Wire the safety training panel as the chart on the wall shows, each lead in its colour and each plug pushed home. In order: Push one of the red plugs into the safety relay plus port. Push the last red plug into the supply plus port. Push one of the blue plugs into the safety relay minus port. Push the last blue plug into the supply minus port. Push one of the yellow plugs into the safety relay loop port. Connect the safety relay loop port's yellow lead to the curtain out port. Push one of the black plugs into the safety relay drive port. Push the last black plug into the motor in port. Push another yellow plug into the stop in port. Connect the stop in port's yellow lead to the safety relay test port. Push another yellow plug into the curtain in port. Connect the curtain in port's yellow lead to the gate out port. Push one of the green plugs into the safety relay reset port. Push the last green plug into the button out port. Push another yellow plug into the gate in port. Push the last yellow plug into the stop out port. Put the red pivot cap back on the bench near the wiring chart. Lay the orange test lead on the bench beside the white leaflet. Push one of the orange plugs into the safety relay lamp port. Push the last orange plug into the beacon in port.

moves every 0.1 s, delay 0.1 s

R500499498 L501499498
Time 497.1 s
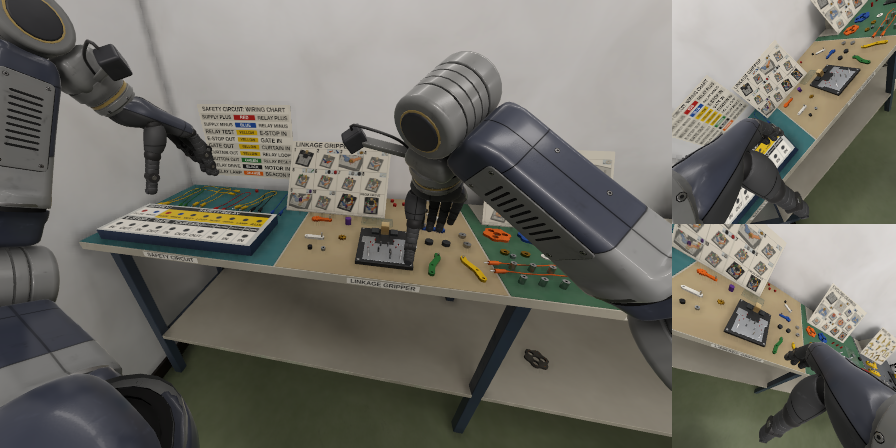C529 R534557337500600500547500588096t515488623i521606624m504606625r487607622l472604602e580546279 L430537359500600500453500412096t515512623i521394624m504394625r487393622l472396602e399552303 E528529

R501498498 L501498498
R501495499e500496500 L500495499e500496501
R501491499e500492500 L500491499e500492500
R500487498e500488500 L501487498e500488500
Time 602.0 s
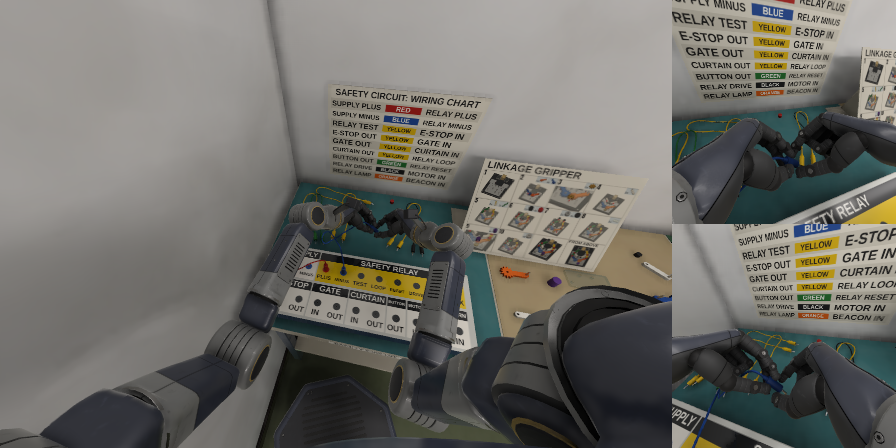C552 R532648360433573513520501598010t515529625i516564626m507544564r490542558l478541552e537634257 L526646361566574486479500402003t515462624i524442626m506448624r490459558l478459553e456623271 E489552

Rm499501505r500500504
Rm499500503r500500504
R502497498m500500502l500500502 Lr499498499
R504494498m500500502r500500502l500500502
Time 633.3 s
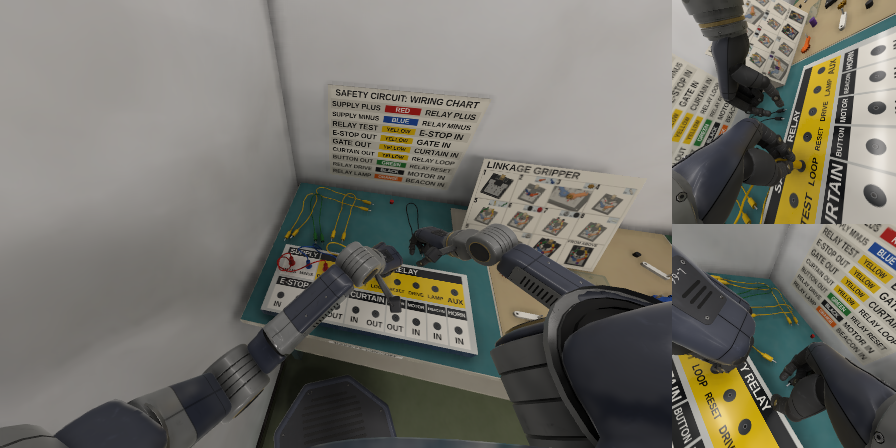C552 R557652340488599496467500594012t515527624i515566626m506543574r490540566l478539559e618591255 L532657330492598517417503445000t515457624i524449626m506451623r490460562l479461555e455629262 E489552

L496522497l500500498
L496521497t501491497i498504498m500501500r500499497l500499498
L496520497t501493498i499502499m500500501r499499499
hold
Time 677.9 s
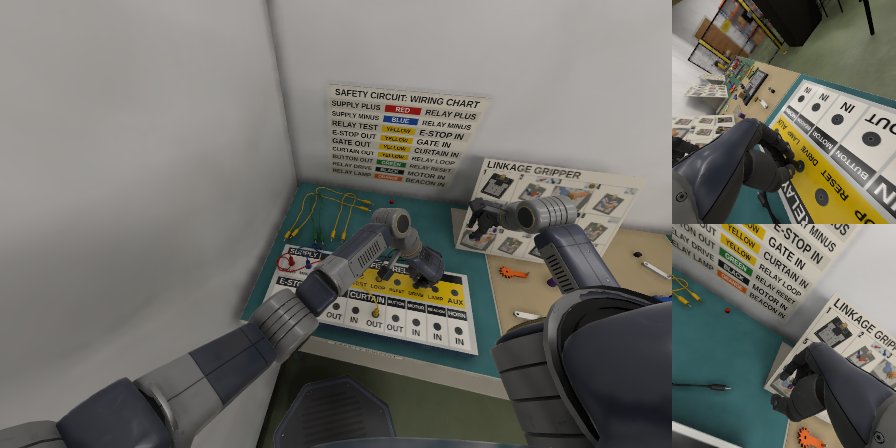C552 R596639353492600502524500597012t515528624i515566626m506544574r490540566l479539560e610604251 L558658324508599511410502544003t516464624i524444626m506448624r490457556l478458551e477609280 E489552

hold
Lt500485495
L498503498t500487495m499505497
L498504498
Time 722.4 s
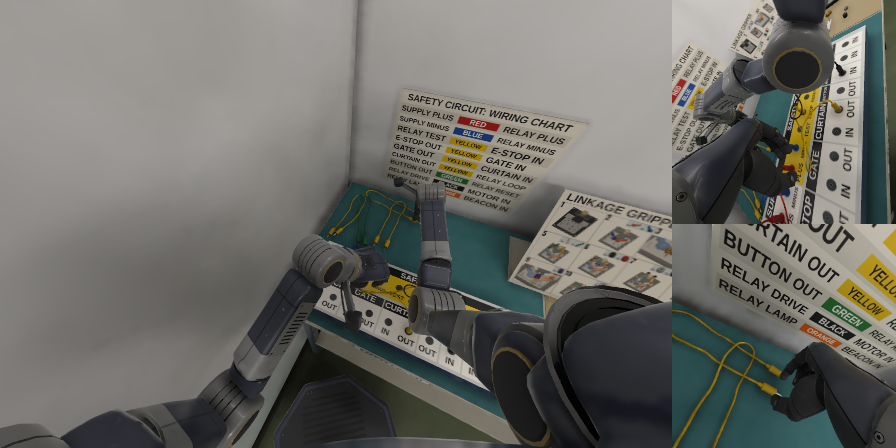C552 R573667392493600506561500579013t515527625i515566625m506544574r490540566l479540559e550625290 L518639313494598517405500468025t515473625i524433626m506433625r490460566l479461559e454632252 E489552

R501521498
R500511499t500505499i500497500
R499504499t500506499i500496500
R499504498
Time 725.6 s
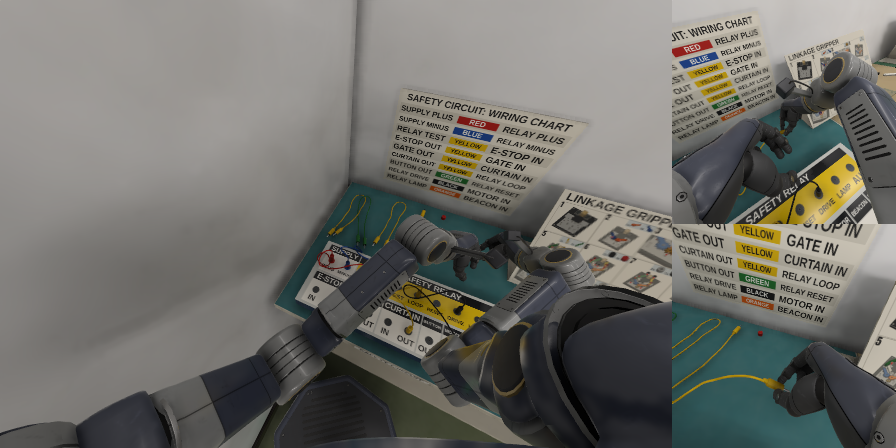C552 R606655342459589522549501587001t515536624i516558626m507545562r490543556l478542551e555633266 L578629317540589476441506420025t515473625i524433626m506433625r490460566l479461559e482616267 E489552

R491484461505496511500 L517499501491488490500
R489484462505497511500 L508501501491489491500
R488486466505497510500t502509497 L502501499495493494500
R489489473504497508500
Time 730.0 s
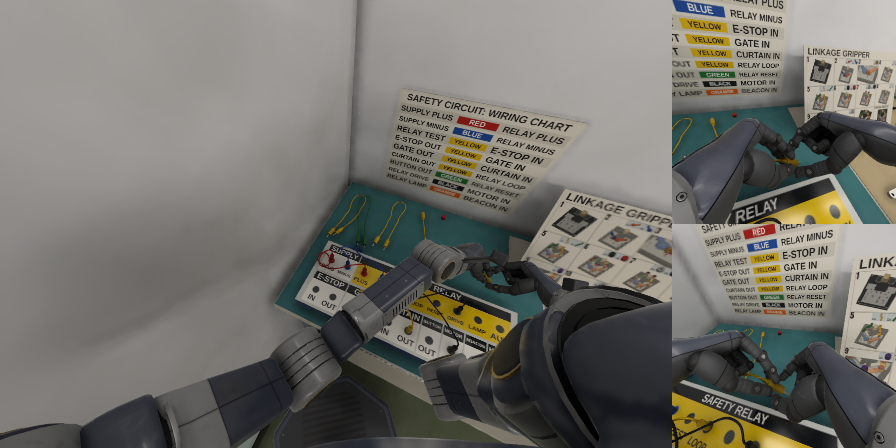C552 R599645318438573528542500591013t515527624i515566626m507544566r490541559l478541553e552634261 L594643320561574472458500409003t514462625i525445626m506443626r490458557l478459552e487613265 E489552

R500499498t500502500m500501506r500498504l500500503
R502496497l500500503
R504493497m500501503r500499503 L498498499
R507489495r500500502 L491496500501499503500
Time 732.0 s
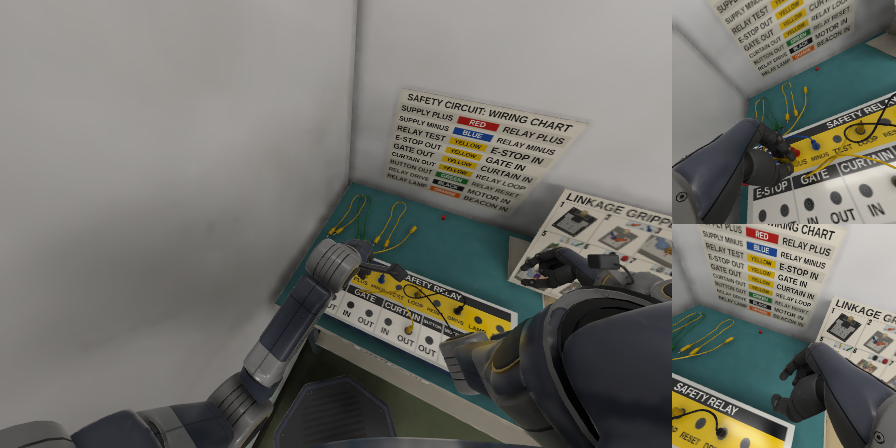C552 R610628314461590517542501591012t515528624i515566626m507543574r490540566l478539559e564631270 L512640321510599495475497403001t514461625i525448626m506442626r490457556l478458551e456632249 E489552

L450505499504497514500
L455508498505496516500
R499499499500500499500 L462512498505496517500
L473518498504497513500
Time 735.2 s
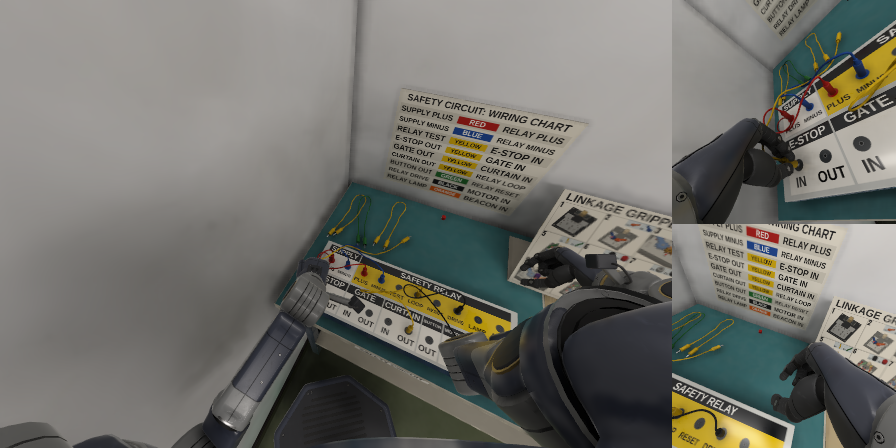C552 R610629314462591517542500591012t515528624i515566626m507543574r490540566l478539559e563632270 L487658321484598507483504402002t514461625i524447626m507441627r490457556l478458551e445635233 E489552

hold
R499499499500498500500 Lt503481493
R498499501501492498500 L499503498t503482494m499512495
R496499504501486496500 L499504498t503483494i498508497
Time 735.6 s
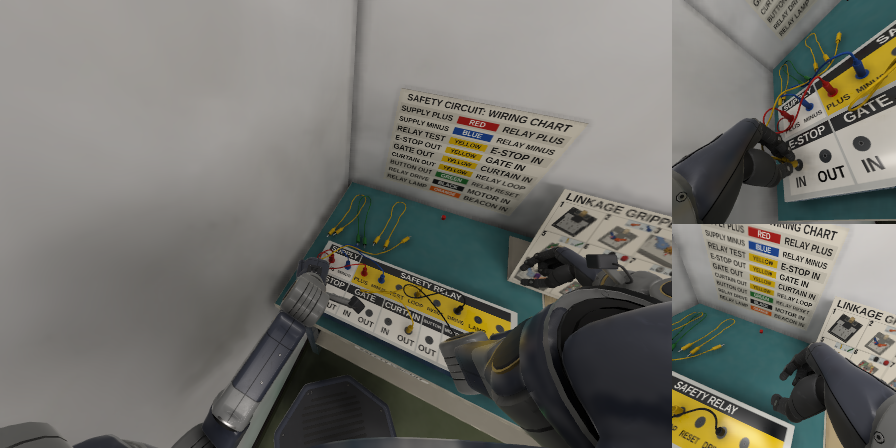C552 R610629314462591516537499593012t515528624i515566626m507543574r490540566l478539559e564631271 L487658321484598507483504402001t513460625i524447626m506441627r490457556l478458551e445635233 E489552

R491500509501484495500e507498500 L498506498t503484494m500511495
R487501513501483495500e505499498 L498508498i498507497
R483501519500483495500e503499501 L498506498
R478501525500483495500 Lt503484495
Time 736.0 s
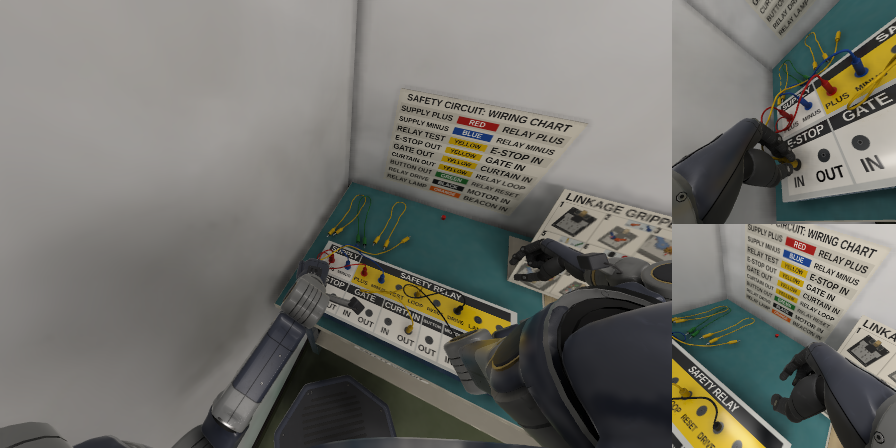C552 R605629320466594507512497599012t515528624i515566626m507543574r490540566l478539559e567631271 L486660321484598507483504402001t513461625i524448625m506441626r490457556l478458551e445635232 E489552

R474502530501483495500 L499502499t503490496i499502498m500507496r500501502l500501501
R471503533501483496500 L499498500t503499499i499496500m500502498r500500504l501502505
R469504536501484496500 L499493500t502506500i500491501m500498499r500502507l501503506
R468505537501484495500 L499489500t502499500i500501501m500502499r500502508l501502507
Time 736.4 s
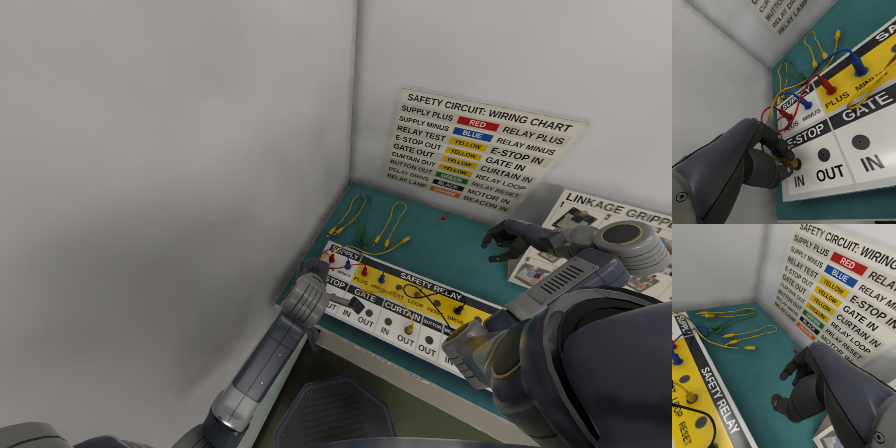C552 R594631333471596500488497599012t515528624i515566626m507543574r490540566l478539559e566630273 L486659321484598506483503402004t514462624i524445625m506440626r490458559l478460554e445635232 E489552

R467506537501484495500 Lt501499500i500504500m500502499
R467507537502485496500 Lt501493498i499504498m500503499
R468509537502485496500 Lt501489496i498505497m500505498r500500498l500499498
R468512536502484495500 L499502499t501490497r500500497l501500497
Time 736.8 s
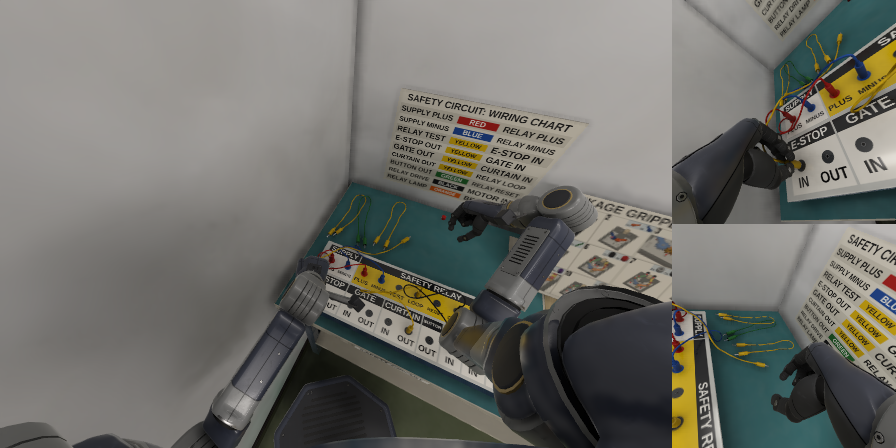C552 R579635352480598494461497592012t515528624i515566626m507543574r490540566l478539559e565628281 L486657321484598507483504402000t516459623i523447624m506442625r490460565l479461559e446635233 E489552

R470516534501484495500 L499506499r500500497l501500497
R473520531501484496500 L498509497m500506498r500500497l501499498
R476527527501487496500 L498512496t501492497r500500497l500500498
R480533523501491497500 L498515497t501491497i499503499m499507497l500500498
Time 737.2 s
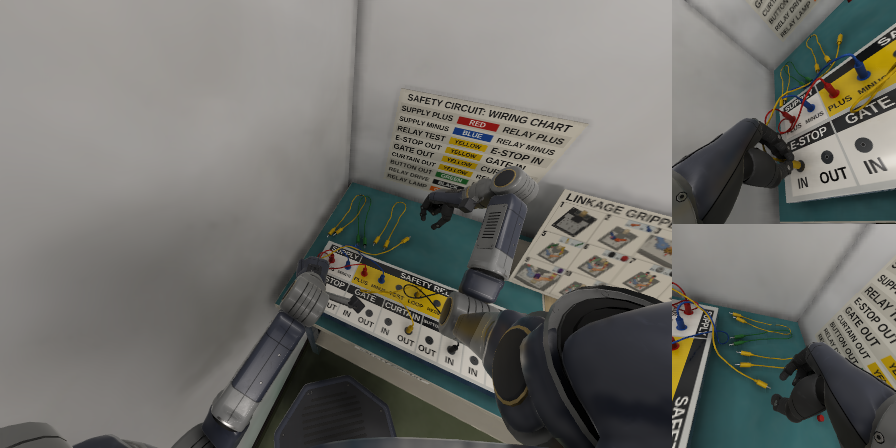C552 R567645366488599491440500580012t515528624i515566626m507543574r490540566l478539559e565624288 L486658321484598508483505402000t515457623i523448624m507441626r490460561l479460555e445635232 E489552

R486539516501495499500 L497516497r500500497l500500498
R491541510 L497514497l500499498
R495538505 Lr500499497l500499498
R497532503 L496513498
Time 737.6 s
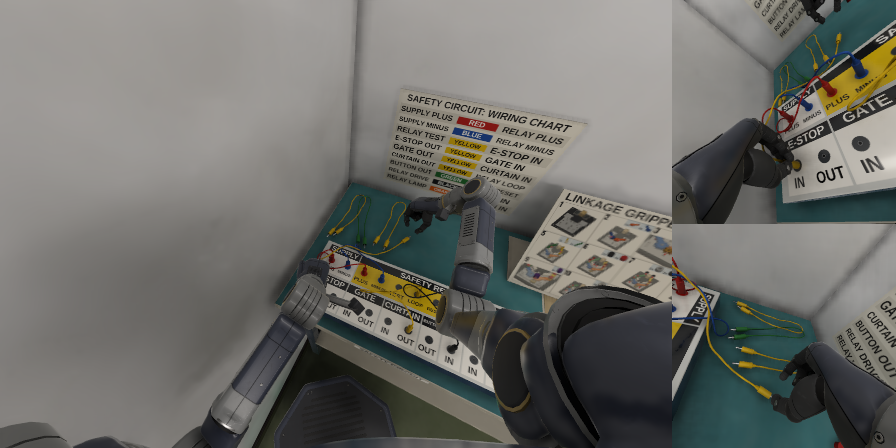C552 R562660372490599490436501577012t515528624i515566626m507543574r490540566l478539559e563625289 L487659321484598509482506402000t514457623i523448624m506441625r490460558l479460553e445635232 E489552

R499524501
R499516500 L496512498498499501500t502491497r499499499l500499499
R499508500
hold
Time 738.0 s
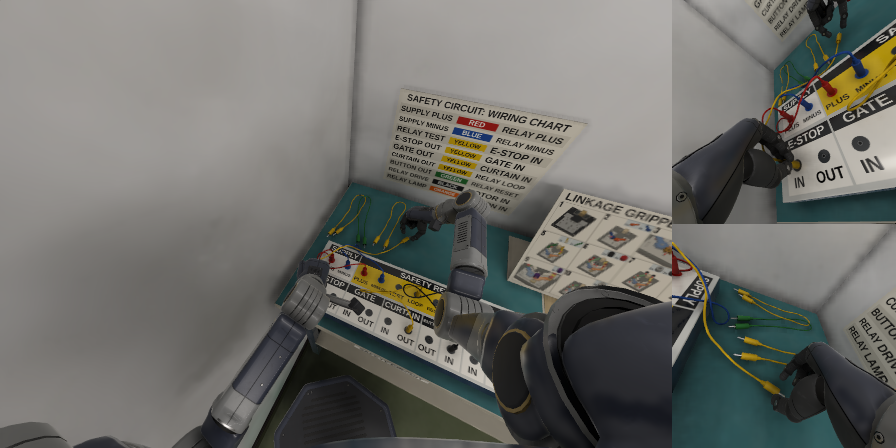C552 R562670372489599491436500577012t515528624i515566626m507543574r490540566l478539559e562625288 L487659321484598509483506402000t514457623i523448624m506441625r490458557l478459551e445635232 E489552

Lr500498499
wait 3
R500499501
hold
R499500501
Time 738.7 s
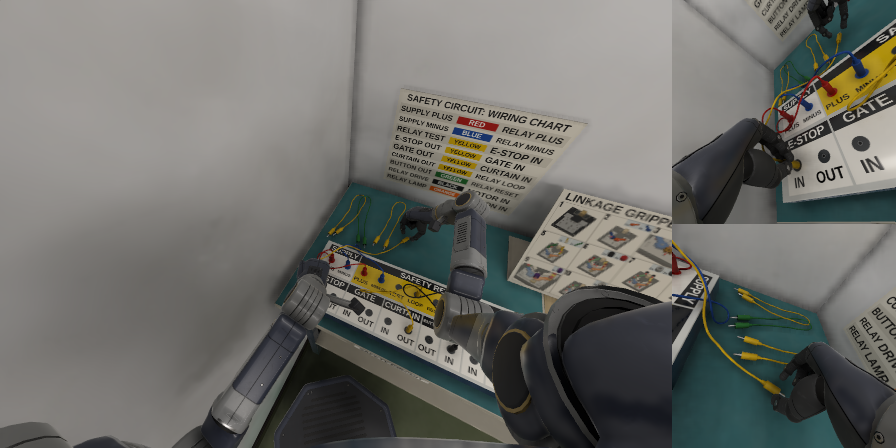C552 R562670373489599491437500577012t515528624i515566626m507543574r490540566l478539559e562625287 L487659321484598509483506402000t514457623i523448624m506441625r490457556l478459551e445635232 E489552

hold
hold
hold
R500506500 L497506499t502493498i500502500m500506498r500501501
R501513500500501500500 L497500500t501502500i501496501m501501499r500502503l500501501
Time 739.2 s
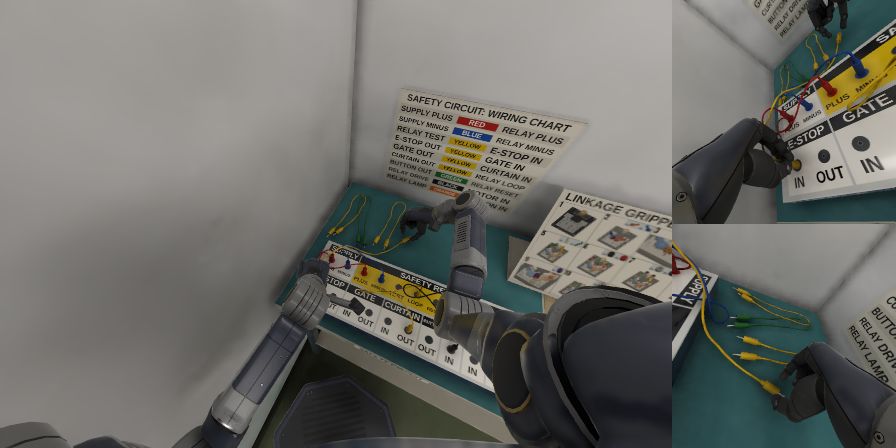C552 R562670373489599491437500577012t515528624i515566626m507543574r490540566l478539559e562625288 L487659321484598508483506402000t514457623i523448624m506441625r490457556l478459551e445635232 E489552

R500513500 L498499501t501512501i501489501m501495500r500501505l501502506
R499509499t500503500i500494499 L498498500t500515501i501488501m500493500r500501506l500502505
R499505498t500504500 L498495498t500515501i500489500r500501504
R500505497500500499500i500495500 L499489498t500508501i500495500r500500502l500500502
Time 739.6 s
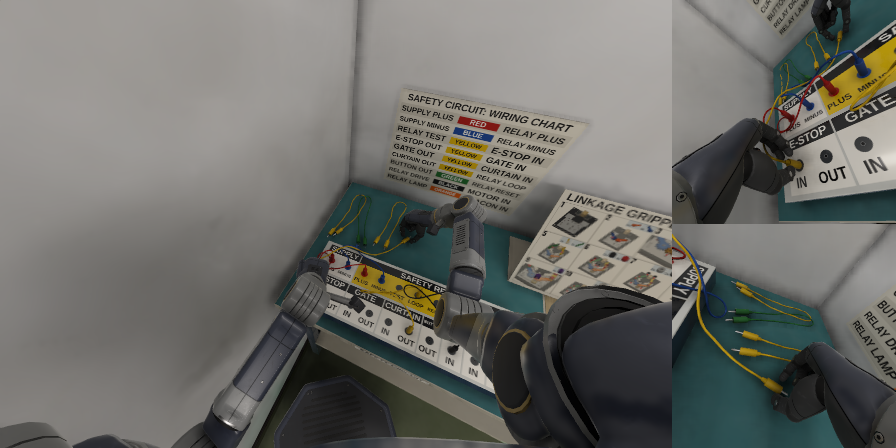C552 R563674373489599491437500578009t515529624i515562625m507543574r490540566l478539559e563625287 L486658321483598507483504401021t515471624i524436625m506435625r490459562l478461556e446635233 E489552

Rt500504500i500496500 L500478500t500502500m500498500r500500502
Ri500496500 L502469501500500499500r500500502l501500502
Rt500504500i501495500 L510468503499499495500r500500502
Rt500505500i501495500 L520471505498499491500l500500502
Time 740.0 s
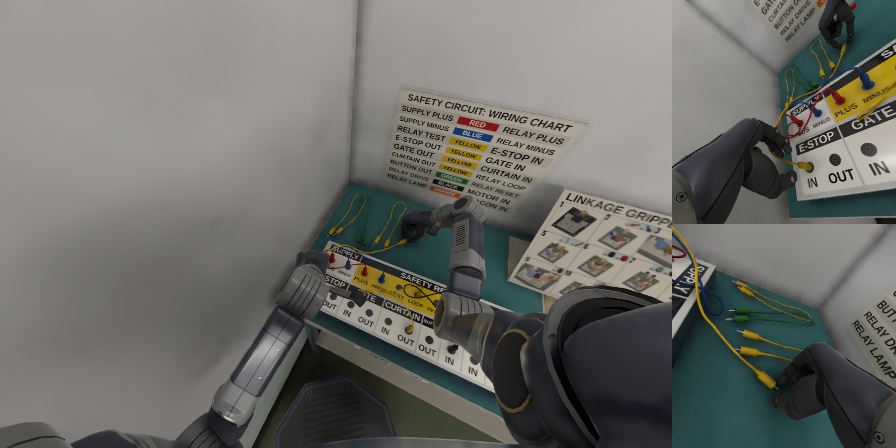C552 R563674373490599492437500578005t515531624i516559625m507543574r490540566l478539559e563625287 L487648321485599507483504401025t515473624i524434625m506433625r490459564l479461558e448635237 E489552

Rt500505500i501495500 L532476507497499490500r500501501l500500501e521495526
Rt500506500i501495500 L541481509498498491500r500501501
Rt499507500i500496500 L546484510498498493500
Rt499508499 L546486511498499494500
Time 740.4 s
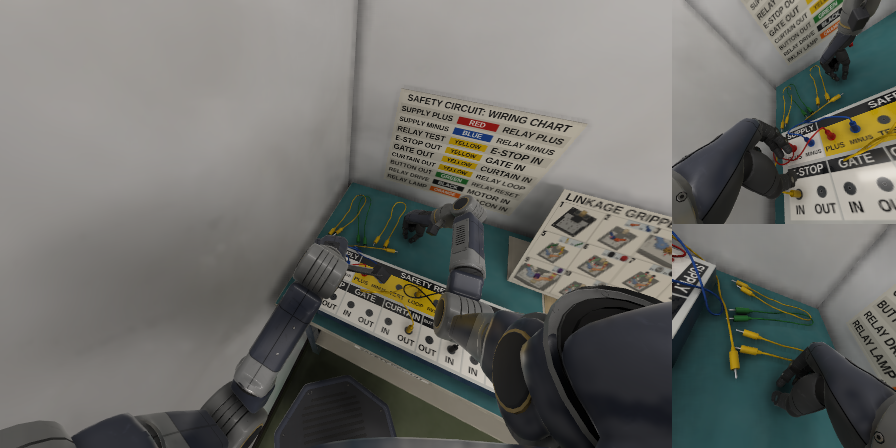C552 R563674373490599491437501578001t516532625i517553626m507543574r490540566l478539559e563625287 L503638325499600503487503401025t515473624i524434625m506433625r490460566l478461559e456633248 E489552

Rt499509499 L546486511499499494500
R498504498500500501500t499507498i500497499 L546487510499499493500
R498497498500501502500t500511497i501493498m500500499r500500499l501500499 L547487510499499493500
R498488497499502504500t501512496i502491497m500500497r500500497l501500497 L546487510499499493500
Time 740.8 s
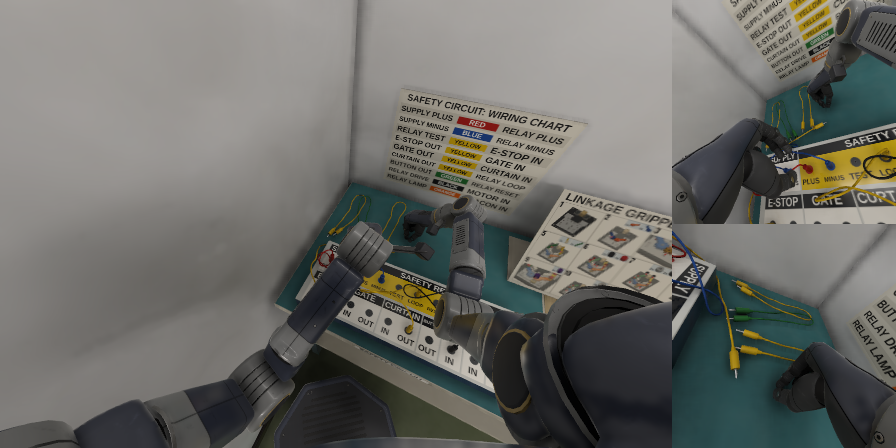C552 R563674372489599491438500578000t515538625i517550625m507543574r490540566l478539559e562626286 L527631330509600500489501401025t515473624i524434625m506433625r490460566l478461559e470625261 E489552

R499479496498505508500t501507498i501496499 L543488508499499493500
R500475493497508513500m500500497r500500497 L539490506499499492500
R499476491496509515500t500504498i500498499m500500497r500501498l500501498 L532493505499499490500
R498479490495509515500i500498499m500500499l500501499 L523496505499498489500
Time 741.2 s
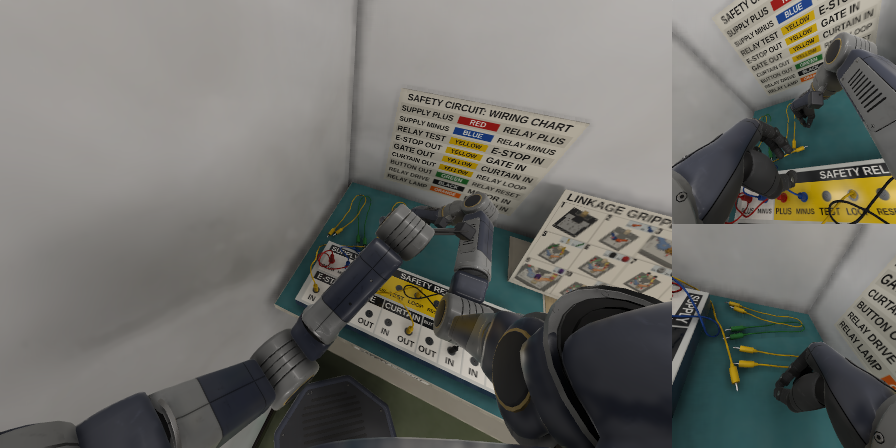C552 R562665370474596489446495584000t515539625i517550625m507543570r490540562l479539556e562626286 L544627333519598498490500400025t515473624i524434625m506433625r490460566l478461559e478619265 E489552

R498481489495510515500t500504499i500499500r500501500l500500501 L512498503499499493500
R497483487495510515500t500506499m500500501
R496484486496509515500l500500501
R496485484496509515500
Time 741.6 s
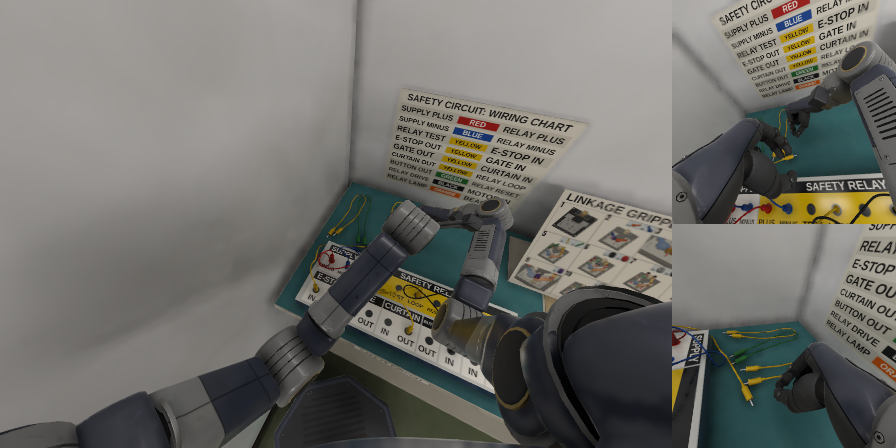C552 R560657365451586488460490591000t514538625i517550625m507543570r490541562l479540557e562627283 L549627335527596497491499400025t515473624i524434625m506433625r490460566l478461559e480617266 E489552

R496486482495509514500t501505498i501498499
R495488481495509514500l500500499
R494490481496509515500t500503499i500499500
R494491480496510515500t500504499r500500501l501500500
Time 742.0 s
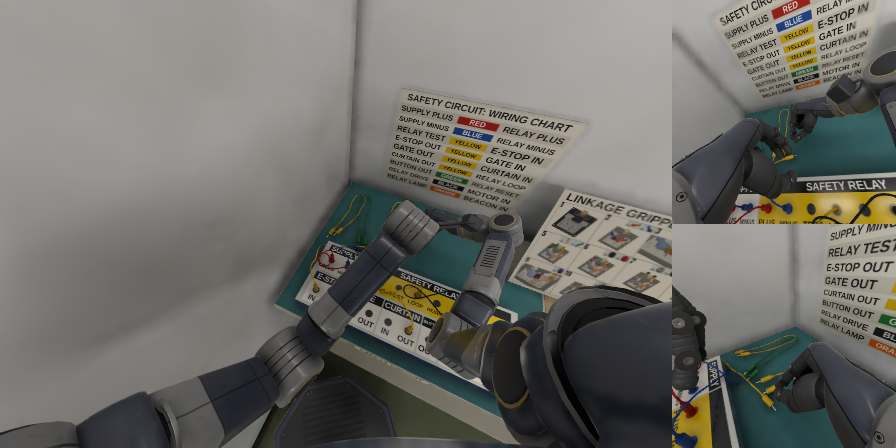C552 R557650357429570492479489597000t515538624i518549625m507543570r490541562l478540556e557631275 L549627335527596497491500400025t515473624i524434625m506433625r490460566l478461559e480617266 E489552

R494493478495509515500m500500501
R494494478495509515500t500505498i500498499
R493496477496509515500t501505498m500500499r500500499
R492497477496509515500l500500499
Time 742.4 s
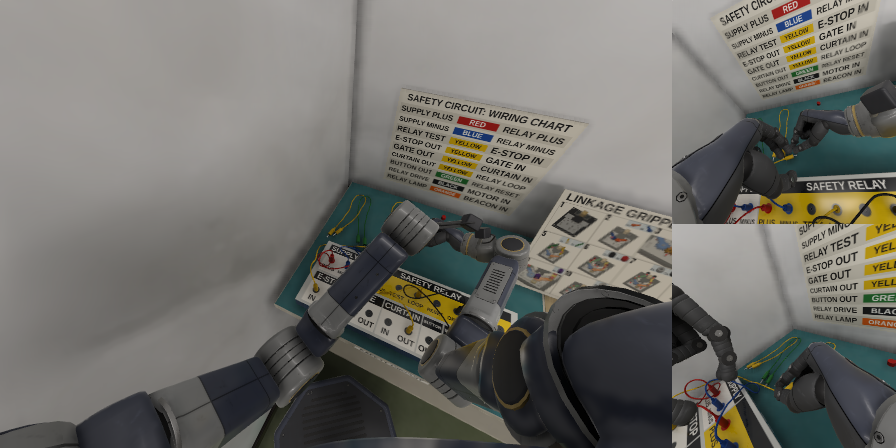C552 R554647348414552499495493600000t514538624i517549625m507543570r490541563l479540556e552634264 L549627335527596497491500400025t515473624i524434625m506433625r490460566l478461559e480617266 E489552

R492498477495509515500t501504499i501500500
R493500478496509514500
R496500486498505509500i500501500
hold
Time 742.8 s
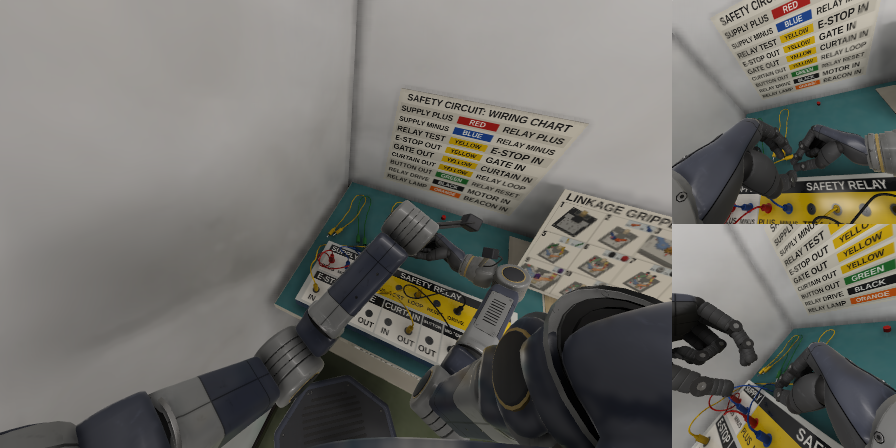C552 R552646340407535508508499600000t515538624i518548625m507543569r491541562l479540556e547635253 L549627335527596497491500400025t515473624i524434625m506433625r490460566l478461559e480617267 E489552

R499500499m500500501l500500501
R499500499
Ri500501500
Rr499500501
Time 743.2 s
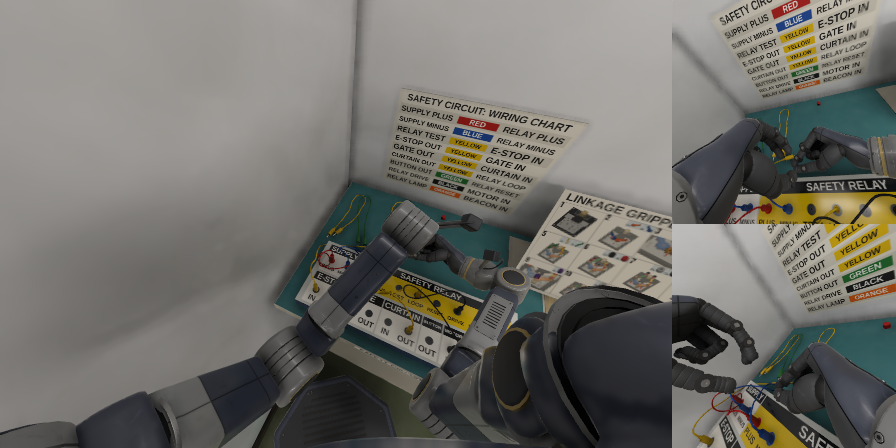C552 R552646340406534507508500600000t514538624i518549625m507543570r491541562l479540556e547635252 L549627335527596497491500400025t515473624i524434625m506433625r490460566l478461559e480617266 E489552

Rt500504498
hold
hold
R499499500499501492500t500505499m500500499r500500499 L488501491500500496500
R498497500497502485500t500502499i500504501m499500500r501500500 L475502484500500492500
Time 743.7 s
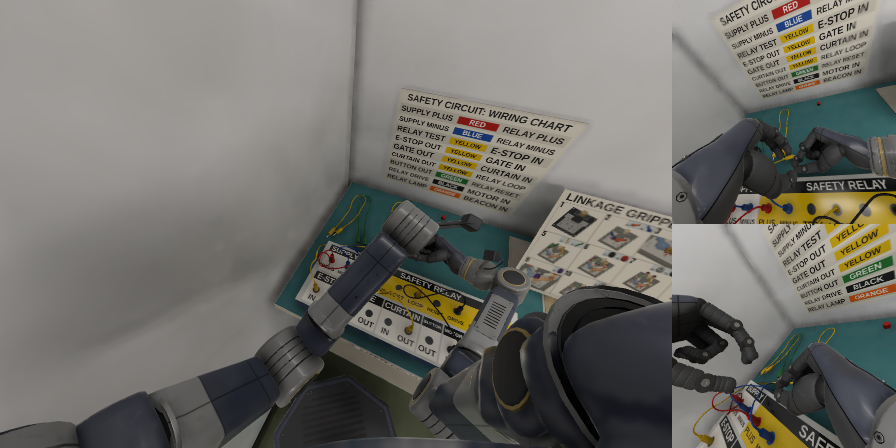C552 R552646340406534507508500600000t514537624i518548625m507543570r490541563l479540557e547635253 L549627335527596497491500400025t515473624i524434625m506433625r490460566l478461559e480617266 E489552

R496496501497502483500t500494500i499513502m500500502r500500502l500500501 L466502479499499492500
R495496503498502483500t500488500i498521502m500500504r500499503l500500502 L464502476499500494500
R496497506498502483500i498518500m500500504r500499503 L465503476500500495500
R497498508497502483500r500500502 L467503478499500495500
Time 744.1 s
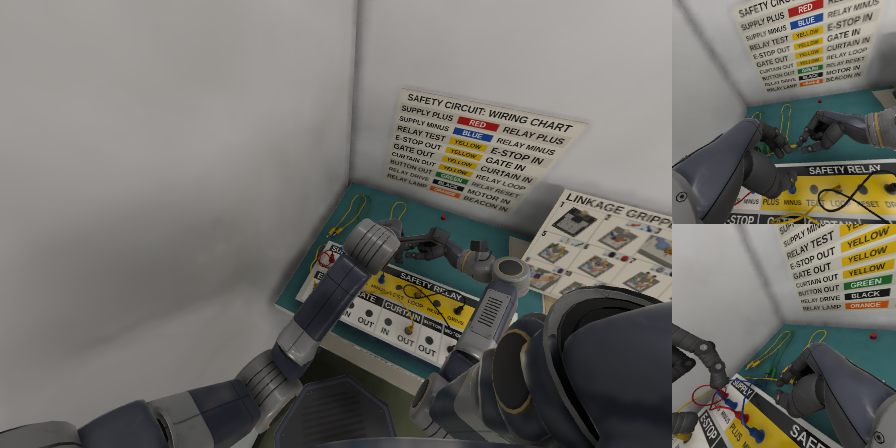C552 R551646342420559508511501599008t514530624i517562627m506543573r490540565l478540558e547635251 L535628325538592497492500400025t515473624i524434625m506433625r490460566l478461559e466629255 E489552

R496498509497502483500t501498500r500500501l500499501 L471505481499500494500
R496498510498502482500t501500500i499501500 L476506485499500494500
R495498512498502482500 L486504491499501496500
R494499513497502483500t500501500l501500500
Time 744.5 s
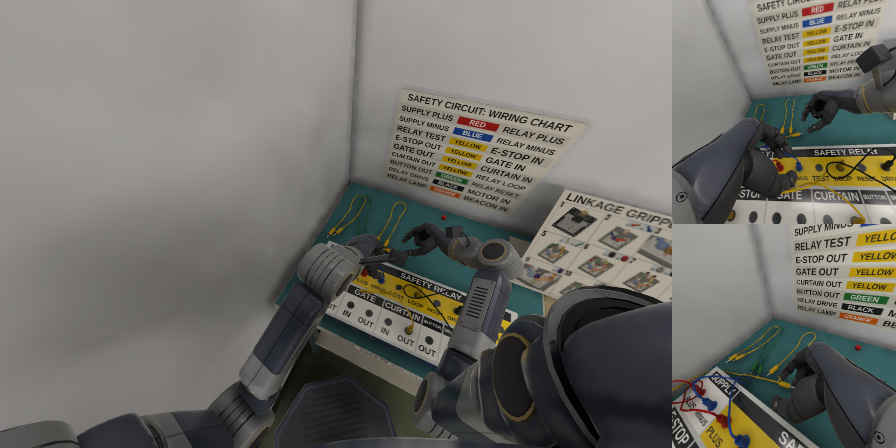C552 R550646346439579507515502599015t515526624i516568626m506543574r490540566l478539559e548635252 L524630318546588496492500400025t515473624i524434625m506433625r490460566l478461559e457633245 E489552

R495501513497502483500
R495502513498502483500
R495503512498502483500t500501500
R495505512498502483500
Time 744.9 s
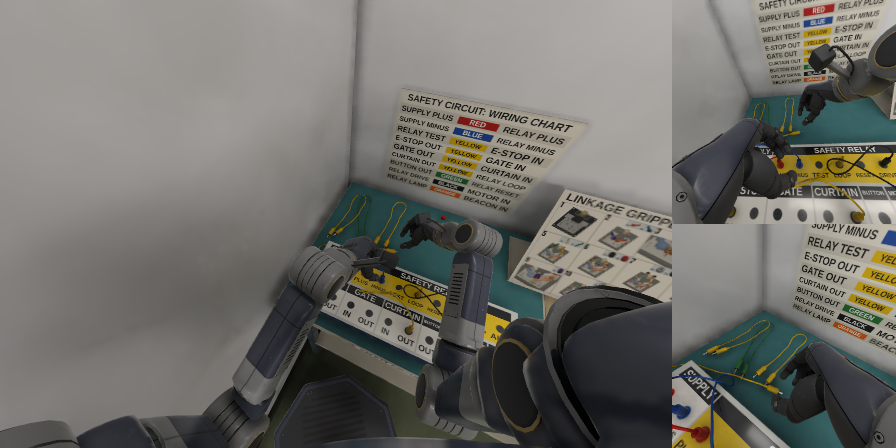C552 R549648353461592505519502598014t515527624i515568626m506543574r490540566l479539559e549635257 L523630318547588496491500400025t515473624i524434625m506433625r490460566l478461559e457633245 E489552

R494509511497502482500 L499499498
R494513510497502483500
R496520508499501487500
R497528507500501492500
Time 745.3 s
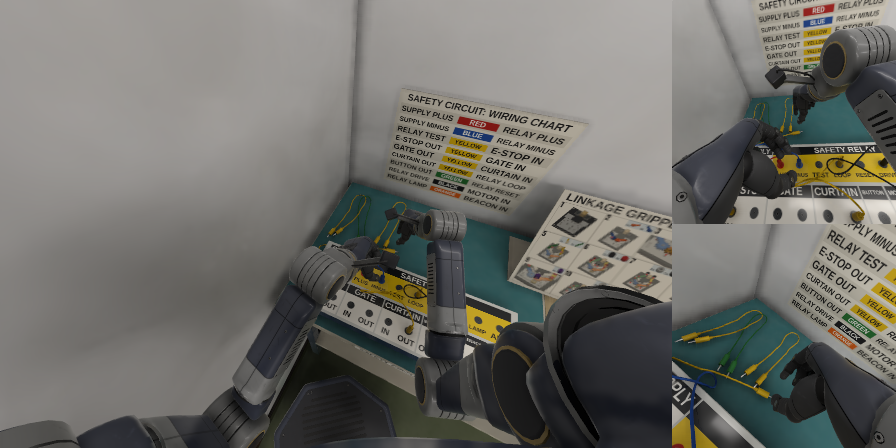C552 R548653358486599502522501598013t515527624i515568626m506543574r490540566l479539559e549635260 L523630318547588496491500400025t515473624i524434625m506433625r490460566l478461559e457633245 E489552

R498531504500501496500
R499529501
R499524499
R500517499500500500500
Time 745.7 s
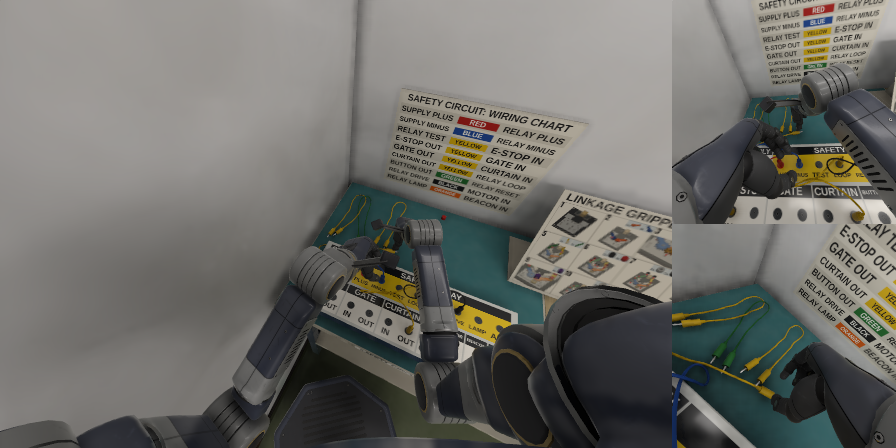C552 R548667360491600502523500597013t515527624i515568626m506543574r490540566l479539559e549635257 L523630318547588496491500400025t515473624i524434625m506433625r490460566l478461559e457633245 E489552

R500508499
hold
hold
hold
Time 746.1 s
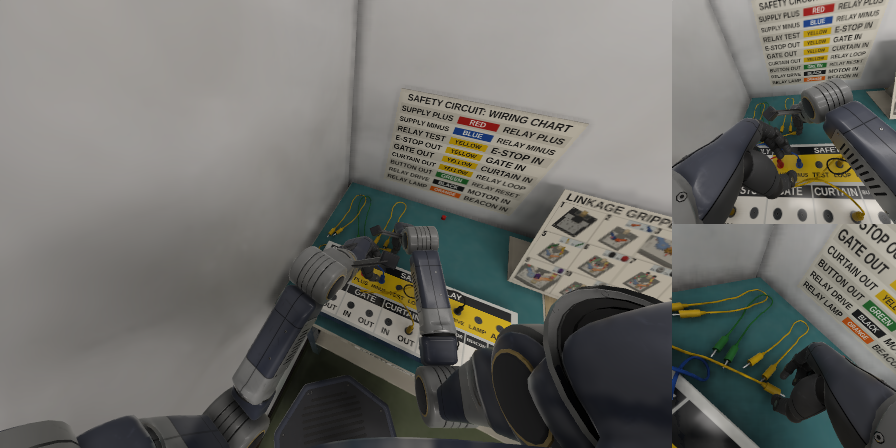C552 R548670360491600502522500597013t515527624i515568626m506543574r490540566l479539559e549635257 L523630318547588496491500400025t515473624i524434625m506433625r490460566l478461559e457633245 E489552

hold
hold
R500499498
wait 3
R501502498500496500500
R503506498500492500500
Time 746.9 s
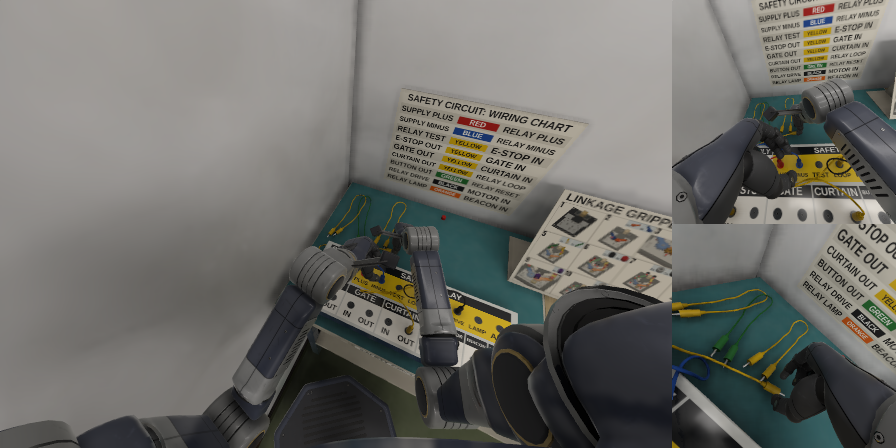C552 R548670360491600502523500597013t515527624i515568626m506543574r490540566l479539559e549635256 L523630318547588496491500400025t515473624i524434625m506433625r490460566l478461559e457633245 E489552

R503508498500494500500
R500508498
R499508499
R499507499t500503500i500497500
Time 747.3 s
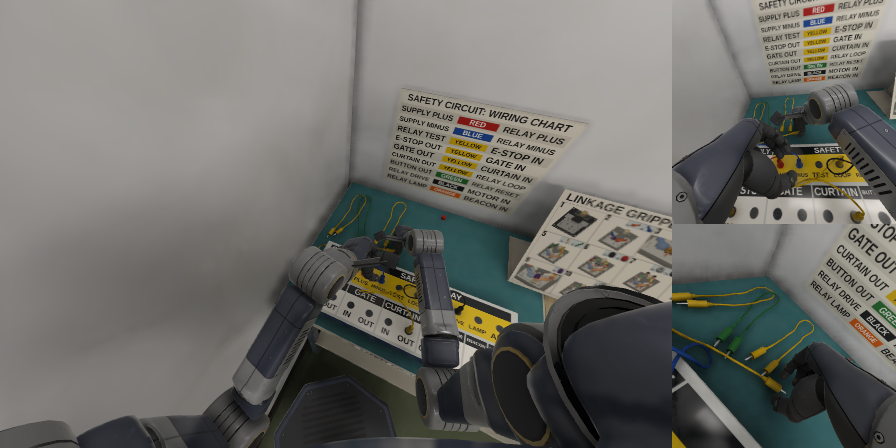C552 R549674359491600501515501599013t515527624i515568626m506543574r490540566l479539559e549635256 L523630318547588496491500400025t515473624i524434625m506433625r490460566l478461559e457633245 E489552

R500505499i500496500
Rt500503500
Rt500503500i500497500
Rt500503500i500496500
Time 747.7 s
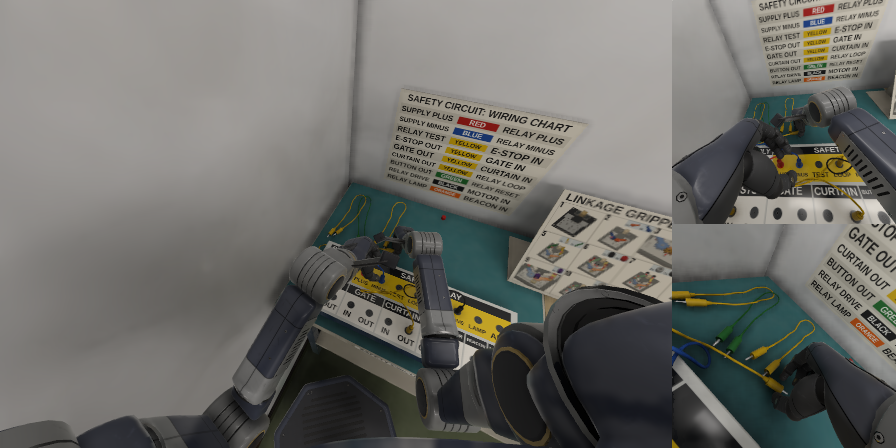C552 R549674360491600502515499599009t515530624i515566626m506543574r490540566l479539559e549635256 L523630318547588496491500400025t515473624i524434625m506433625r490460566l478461559e457633246 E489552

Rt500503500i500496500
Rt500503500i500496500
Rt500503501i501495500
Rt500503501i501494500
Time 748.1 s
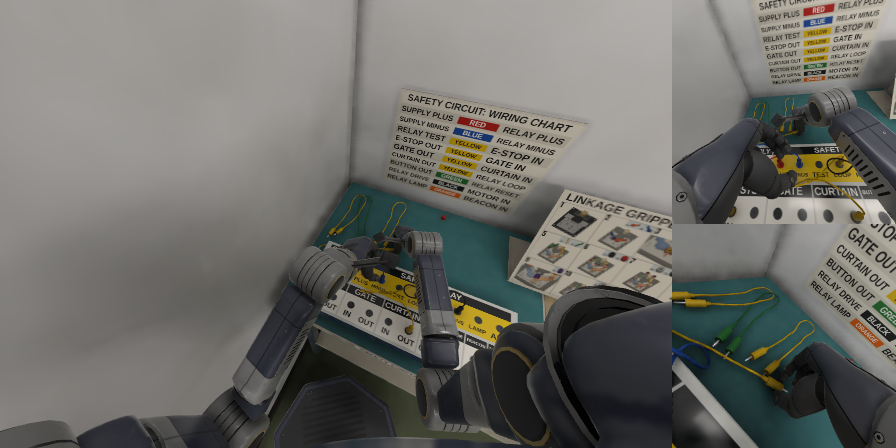C552 R549674360491600502515499599005t515534624i515564626m506543574r490540566l479539559e549635256 L523630318547588496491500400025t515473624i524434625m506433625r490460566l478461559e457633246 E489552

Rt500504500i501493499
Rt500506499i501492499
Rt500506500i501491499
R499504496t500504499i501492498
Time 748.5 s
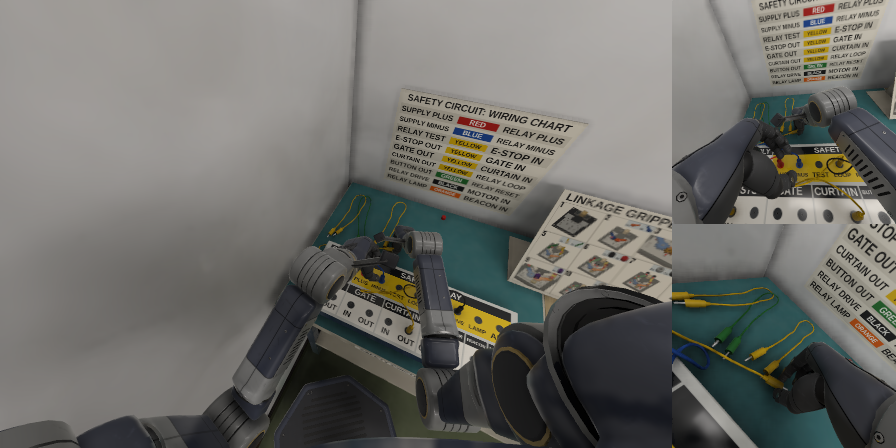C552 R549674360491600503515499599000t515537625i516562627m506543574r490540566l479539559e549635256 L523630318547588496491500400025t515473624i524434625m506433625r490460566l478461559e457633246 E489552

R499497496498500501500t501508497i502488496m500500497r500500497l500500498
R499487496499500503500t501508496i502487495
R501474498501499509500t501510496i501489496m500500497r500500497l501500497
R502468498502499515500i501490497m500500497r500500497 L501499501
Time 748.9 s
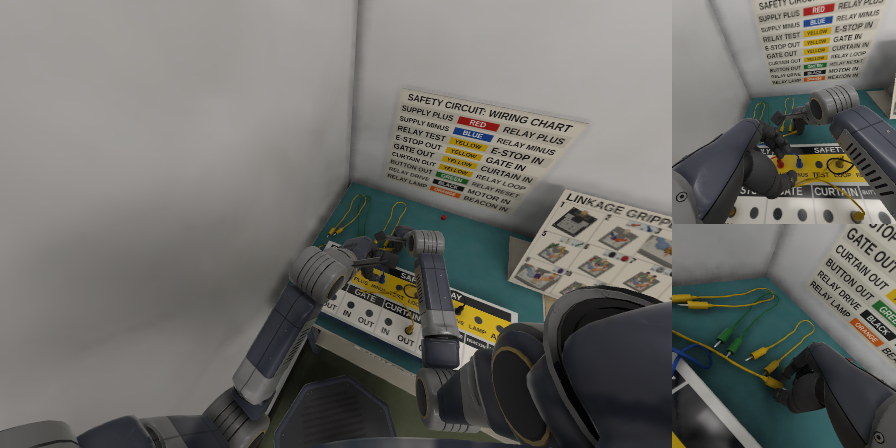C552 R549672359489599501515500599000t515536625i516559626m506543572r490540564l479539558e549635255 L523630318547588496491500400025t515473624i524434625m506433625r490460566l478461559e457633245 E489552

R501469498502499518500t501510497m500500497r500500497l501501498 L507499514
R501472497502498519500m500500497r500500497l500500498 L513499529
R500476498502498518500 L518498539
R500480498502499518500m500500497r500501497l500500498 L520498544
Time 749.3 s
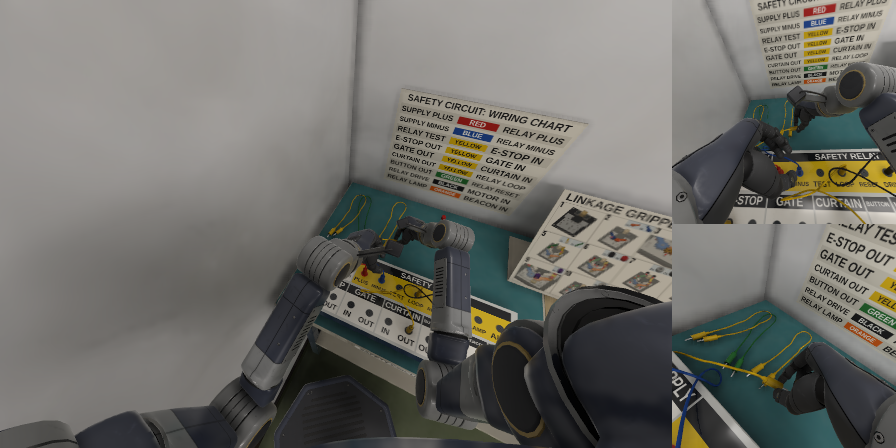C552 R549659359464593504513501599000t515537625i516559626m506544569r490540561l479540555e550635258 L527630325547588495491500400025t515473624i524434625m506433625r490460566l478461559e461631251 E489552

R500484497502499519500 L520498543
R499487496502499519500 L519498540
R498489495502498518500i501495498m500500497r500501498l500501498 L516500534
R497493496502498517500t499499501i499500501m500500508r500499508l500499507 L511501526
